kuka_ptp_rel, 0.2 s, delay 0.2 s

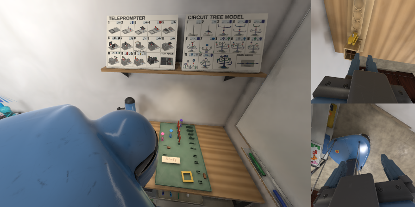R joints 0 -33 141 0 -109 0, 227 -215 848, 0 0 -100, 0 -100 0, 94. L joints 74 37 77 -8 -107 -117, 211 785 945, -9 17 -98, -65 -76 -7, 21. Torso joints 667. Base. Head 60 35. Camera 74 76 1610, 41 71 -57, 87 -50 0

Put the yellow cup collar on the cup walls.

R: PTP_REL {A1 -0.07, A2 -0.02, A3 0.01, A4 -0.01, A5 0.01, A6 0.07}
L: PTP_REL {A1 -2.94, A2 -7.40, A3 10.40, A4 1.08, A5 -0.51, A6 3.81}
L: GRIP(76.7)
